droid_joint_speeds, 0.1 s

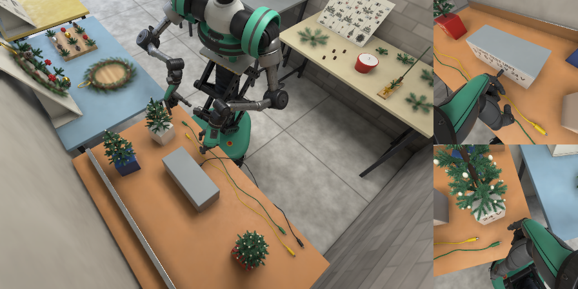R joints 52 30 -66 120 -141 96 -48, 404 17 872, -4 59 -81, 60 -63 -49, 72, tips 15 -12 123, 16 105 124, 6 44 74, -10 40 66, -22 39 60. L joints 12 32 -10 119 24 -86 78, 485 220 852, 11 -50 -86, -69 -66 29, 14, tips 17 -27 106, 17 -67 108, 7 -44 74, -10 -41 65, -21 -39 59. Torso joints 258. Base. Camera 890 621 1776, -42 -31 -85, -62 78 2

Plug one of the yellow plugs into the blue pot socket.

[0.09, 0.10, -0.05, 0.01, -0.11, 0.11, -0.04, 0.25, 0.000, 0.000, 0.000, 0.000, 0.000, 0.000, 0.000, 0.000, 0.000, 0.000, 0.000, 0.000, 0.000, 0.000, 0.000, -0.04, 0.12, -0.14, 0.04, 0.16, 0.37, -0.54, 0.86, 0.000, 0.000, 0.000, 0.000, 0.000, 0.000, 0.000, 0.000, 0.000, 0.000, 0.000, 0.000, 0.000, 0.000, 0.000, 0.000, 0.000, 0.000, 0.00]
